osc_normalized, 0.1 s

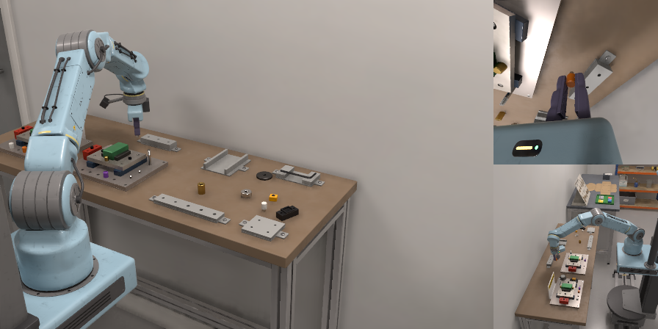R 654 272 66, 0 0 -100, 76 64 0, 12. Base. Camera -610 -850 743, 78 45 -43, 50 -87 0

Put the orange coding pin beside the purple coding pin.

[-0.064, -0.006, 0.094, 0.000, 0.000, 0.000, 1.00, 0.000, 0.000, 0.000]
